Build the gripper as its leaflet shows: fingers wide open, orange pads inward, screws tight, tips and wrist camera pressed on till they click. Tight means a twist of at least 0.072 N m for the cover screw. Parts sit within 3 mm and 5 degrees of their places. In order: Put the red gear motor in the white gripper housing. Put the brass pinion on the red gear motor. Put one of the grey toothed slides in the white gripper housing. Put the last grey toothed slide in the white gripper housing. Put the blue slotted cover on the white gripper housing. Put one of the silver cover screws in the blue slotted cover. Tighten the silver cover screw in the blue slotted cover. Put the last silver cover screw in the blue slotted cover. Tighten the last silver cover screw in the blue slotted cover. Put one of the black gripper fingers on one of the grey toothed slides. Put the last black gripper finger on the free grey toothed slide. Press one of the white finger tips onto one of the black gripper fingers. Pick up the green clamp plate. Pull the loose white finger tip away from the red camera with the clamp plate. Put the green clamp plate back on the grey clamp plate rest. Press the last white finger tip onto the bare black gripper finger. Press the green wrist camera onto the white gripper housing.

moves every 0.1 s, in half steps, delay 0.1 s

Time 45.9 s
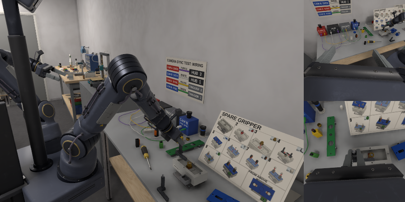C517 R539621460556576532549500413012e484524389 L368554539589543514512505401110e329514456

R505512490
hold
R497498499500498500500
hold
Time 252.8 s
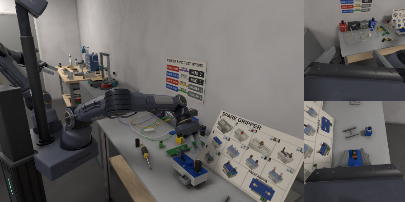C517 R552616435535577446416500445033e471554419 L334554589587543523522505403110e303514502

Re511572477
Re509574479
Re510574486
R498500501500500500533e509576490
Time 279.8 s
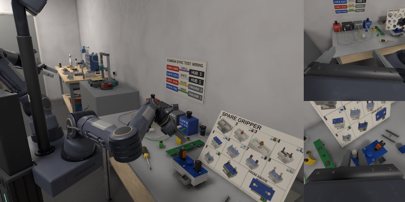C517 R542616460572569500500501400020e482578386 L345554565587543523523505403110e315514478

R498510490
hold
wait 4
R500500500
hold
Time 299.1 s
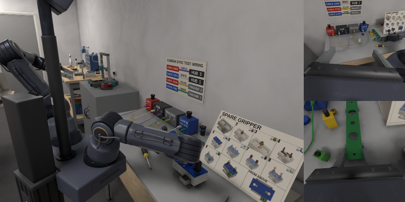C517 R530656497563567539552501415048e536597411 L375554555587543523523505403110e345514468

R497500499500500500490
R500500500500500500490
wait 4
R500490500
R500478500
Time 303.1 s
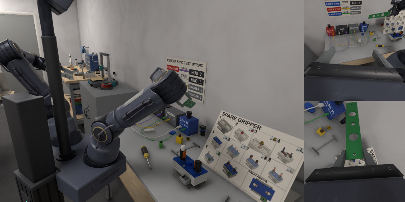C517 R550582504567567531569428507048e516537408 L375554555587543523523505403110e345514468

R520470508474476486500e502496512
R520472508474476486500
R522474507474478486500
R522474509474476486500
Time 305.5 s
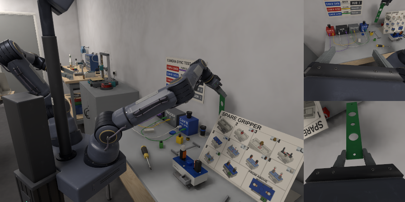C517 R605576519570570517479498598048e530549440 L376554556587543523523505403110e345514468

R541504455
R523500470
R510498486
hold
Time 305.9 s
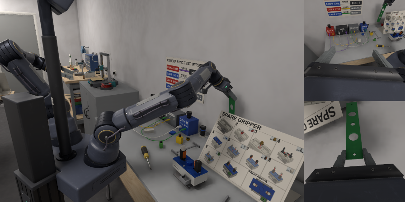C517 R614578510570569516478499598048e532551436 L376554555587544523523505403110e345514468

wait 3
R497496497
R495494498
hold
hold
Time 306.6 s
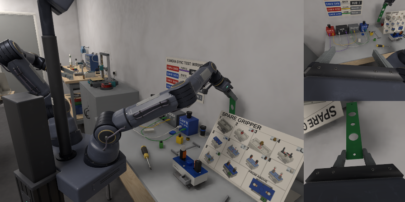C517 R614578510570569516478499598048e532551435 L376554556587544523523505403110e345514468

hold
R508498482500498500500
R522498462
R535498440
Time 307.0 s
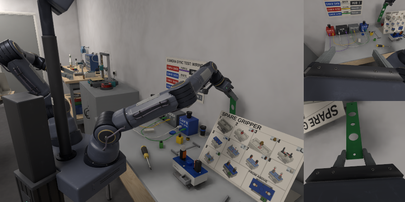C517 R615578508570570517477499597048e532551435 L376554556587544523523505403110e345514468

R541496433500498500500
R546496427
R549498424
R549500424
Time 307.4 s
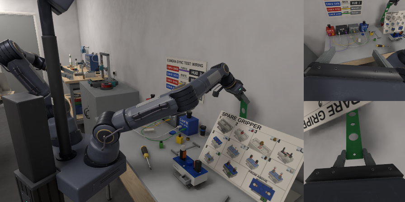C517 R625578494569570517476499597048e532553428 L376554555587544523523505403110e345514468

R552500423499500498500
R553502425
R552506427500500496500
R551520436501500497500
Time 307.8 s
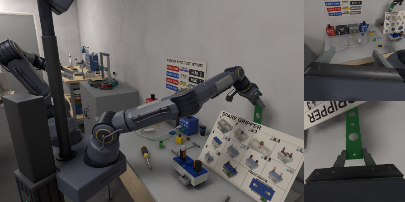C517 R636579478570570517476500597048e533556425 L376554555587544523523505403110e345514468

R546534451500500500500
R533544475499500503500
R522544490498500505500
R511532500
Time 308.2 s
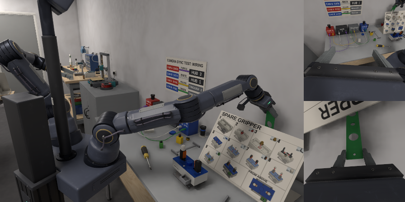C517 R645587470569570518476500597048e535563426 L376554555587544523523506403110e345514468

R503518503
R498506501500500500500
hold
hold
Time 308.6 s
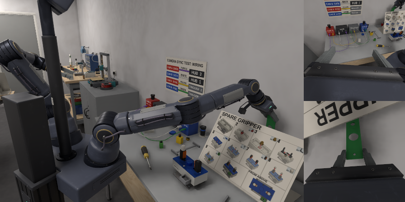C517 R647591470568571517476500597048e537566429 L376554555587544523523505403110e345514468

hold
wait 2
R498494501
hold
hold
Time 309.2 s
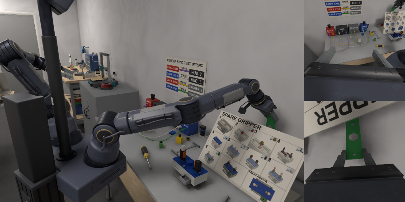C517 R647591470568571517476500597048e537566429 L376554555587544523523505403110e345514468

hold
R497496499500502500500
R495498498
R491500499501504497500
R489500498500506496500
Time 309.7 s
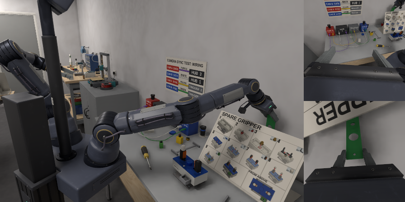C517 R647591470568572517476500597048e537566430 L376554555587544523523505403110e345514468

R487502499500506496500
R489504498501506497500
R489504500501506497500e498504484
R493504498
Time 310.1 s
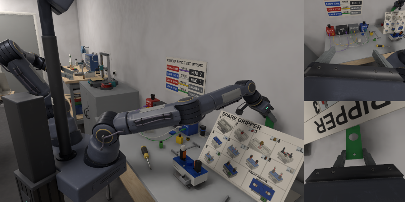C517 R645592470570570514481500598048e536565425 L376554555587544523523505403110e345514468

R496508500500502500500
R497510499
R498510501
R498508501
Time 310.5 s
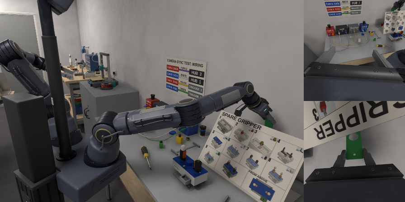C517 R644594470571570513483500599048e536566424 L376554555587544523523505403110e345514468

R498508501500500500500
R497506499
R497504499
R497500499
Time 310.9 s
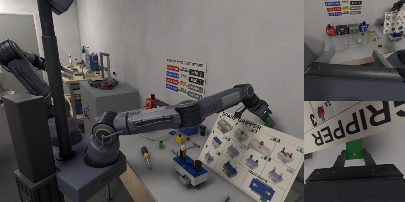C517 R645597470570570513483500599048e536567424 L376554555587544523523505403110e345514468

hold
hold
R493496498499500503500
R490496497500500504500
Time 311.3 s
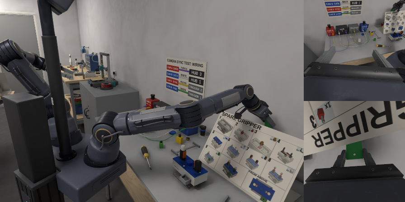C517 R645598470570570513483500599048e536567423 L376554555587544523523505403110e345514468

R489496498500500504500
R487496499500500504500
R485496499498500507500
R484494497498500507500
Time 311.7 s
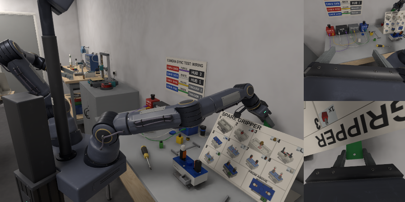C517 R643598470568572512483500599048e536567424 L376554555587544523523505403110e345514468

R484496497498500507500
R486496497500500506500
R487496499500500506500
R487494499500500504500
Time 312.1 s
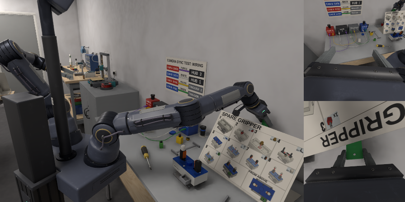C517 R640597469564576511483500599048e536566424 L376554555587544523523505403110e345514468

R489496498500500504500
R491496499500500504500
R494496500
hold
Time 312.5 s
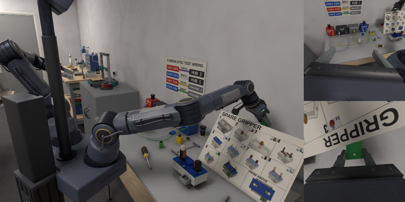C517 R639597469561578511483499599048e536565424 L376554555587544523523505403110e345514468

hold
hold
hold
R495498498499500503500
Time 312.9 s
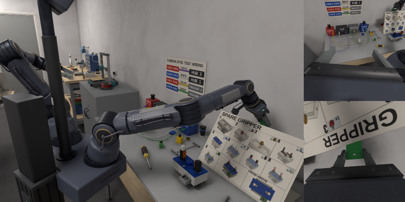C517 R639597469561578511483499599048e536565424 L376554555587544523523505403110e345514468

hold
hold
hold
R499496498
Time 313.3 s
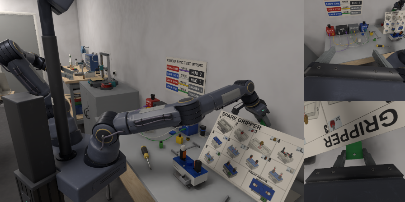C517 R639597469561579511483499599048e536565424 L376554555587544523523505403110e345514468

R503498497
R504498492
R504496488
R503496484
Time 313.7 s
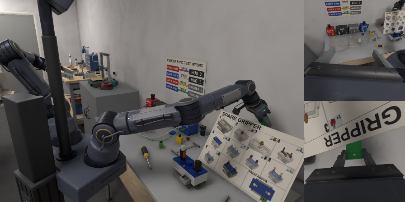C517 R640598468560579511483500599048e536566426 L376554555587544523523505403110e345514468

R503496484
R503496484
R501496485
R501496485
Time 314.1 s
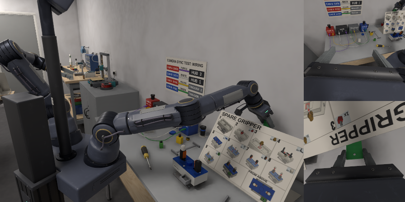C517 R641597465560579511483499599048e536566425 L376554555587544523523505403110e345514468

R501496485500500500500
R501496485499500503500
R500496487
R497496497
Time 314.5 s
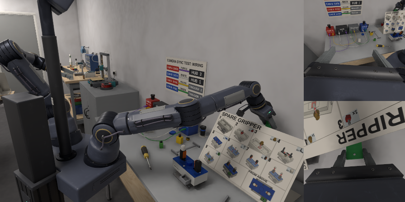C517 R642597462559580511483500599048e536566425 L376554555587544523523506403110e345514468

R496498501501500502500
hold
hold
hold
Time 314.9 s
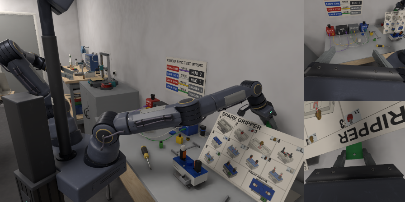C517 R642598462558581511483499599048e537566426 L376554555587544523523505403110e345514468

R493494505
R491494510
R488496513
R486496514
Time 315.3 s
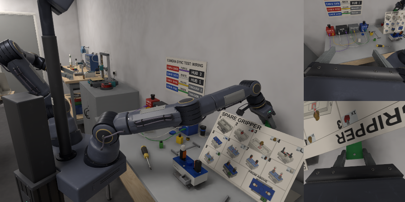C517 R641597463558581511483499599048e536566426 L376554555587544523523505403110e345514468

R486496514499498503500
R486496514
R485498516
R484496514501498502500
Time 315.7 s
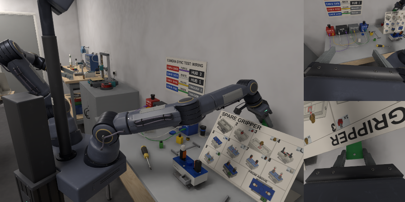C517 R639597466558581511482500598048e536565425 L376554555587544523523505403110e345514468

R486496514
R486496514499498503500
R485496516499498503500
R485496516
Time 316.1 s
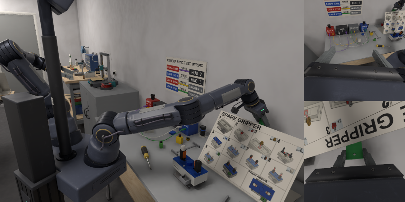C517 R637597469557581511481500598048e536565425 L376554555587544523523505403110e345514468

R487496516500498500500
R486496514498496501500
R486496514
R487496516501498502500
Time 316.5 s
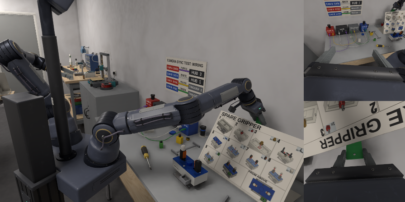C517 R634597473557581512479500598048e536564425 L376554555587544523523505403110e345514468

R487496516501498502500
R487496516500496500500
R487498516
R487498516501498502500
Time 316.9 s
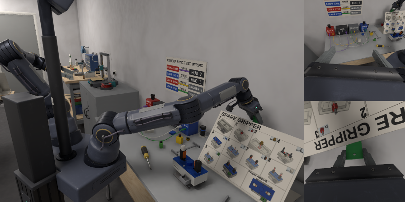C517 R632597476557581514477500597048e535563425 L376554555587544523523505403110e345514468

R487496518501498502500
R487496516498496501500
R488498513
R488498513501498502500
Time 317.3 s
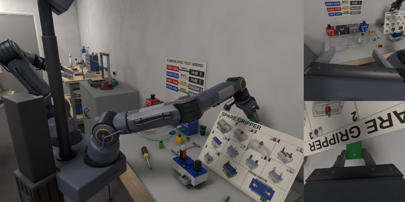C517 R630597480556581514475500597048e535563425 L376554555587544523523505403110e345514468

R487496516501498502500
R487496516
R487496516498498501500
R488496513
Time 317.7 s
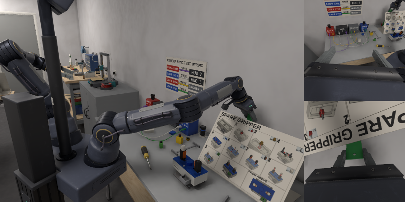C517 R629597483556581515474500597048e535563426 L376554555587544523523505403110e345514468

R489496511501498502500
R490498508501498502500
R493498505
hold
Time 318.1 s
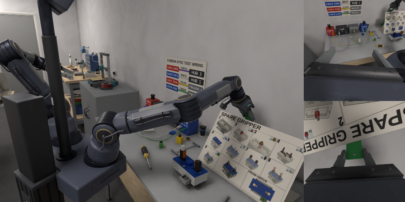C517 R627597485556582516473499596048e535562426 L376554555587544523523505403110e345514468

R496496500500500500500
hold
hold
hold
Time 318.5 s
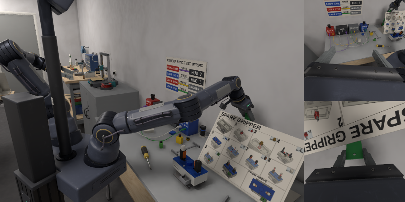C517 R627597485556582516473499596048e535562426 L376554555587544523523505403110e345514468

hold
R498488501 L518504496500502500500
R498476501499500498500 L540508494
R497462503 L566514493498504501500
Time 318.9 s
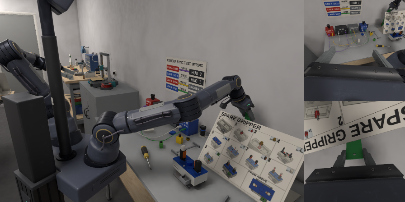C517 R627596486555582516473499596048e535562426 L379555555587544522522506403110e345514468

R500450504500500496500 L585518492499504503500
R500440506502502495500 L598520493499506503500
R500434504502502493500 L602520494501506502500
R501430502503502490500 L606522497498506501500
